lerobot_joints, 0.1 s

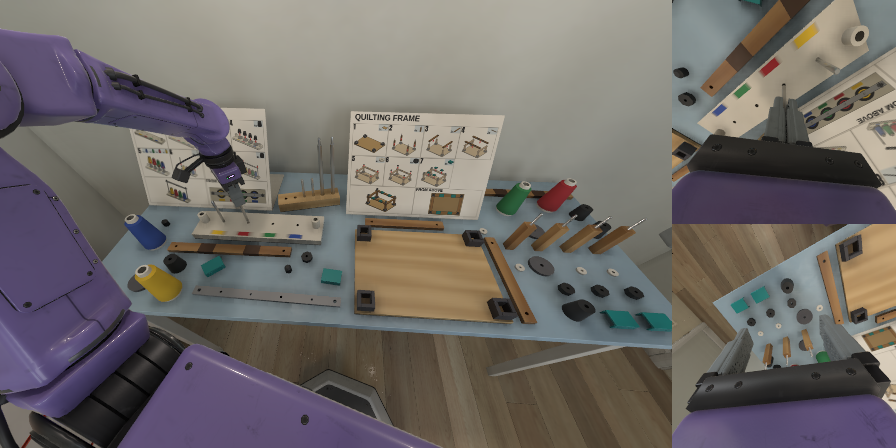R joints 150 60 45 78 65 132 141, 490 -462 1061, 0 0 -100, 0 100 0, 94. L joints 162 18 -17 104 3 -64 -29, 458 419 918, 0 0 -100, 55 84 0, 6. Torso joints 630. Base. Camera 123 25 1342, 61 21 -76, 32 -95 0
{"right_j1.pos": 149.6, "right_j2.pos": 60.4, "right_j3.pos": 44.8, "right_j4.pos": 78.0, "right_j5.pos": 64.7, "right_j6.pos": 132.3, "right_j7.pos": 140.9, "right_grip.pos": 100, "left_j1.pos": 162.4, "left_j2.pos": 18.0, "left_j3.pos": -16.7, "left_j4.pos": 103.8, "left_j5.pos": 3.3, "left_j6.pos": -64.1, "left_j7.pos": -29.3, "left_grip.pos": 6, "t1.pos": 630.0, "forward.pos": 0.0, "left.pos": 0.0, "turn_left.pos": 0.0}

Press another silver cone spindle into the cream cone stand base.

{"right_j1.pos": 149.6, "right_j2.pos": 60.4, "right_j3.pos": 44.8, "right_j4.pos": 78.0, "right_j5.pos": 64.7, "right_j6.pos": 132.3, "right_j7.pos": 140.9, "right_grip.pos": 100, "left_j1.pos": 162.4, "left_j2.pos": 18.0, "left_j3.pos": -16.8, "left_j4.pos": 103.9, "left_j5.pos": 3.3, "left_j6.pos": -64.0, "left_j7.pos": -29.4, "left_grip.pos": 0, "t1.pos": 630.0, "forward.pos": 0.0, "left.pos": 0.0, "turn_left.pos": 0.0}
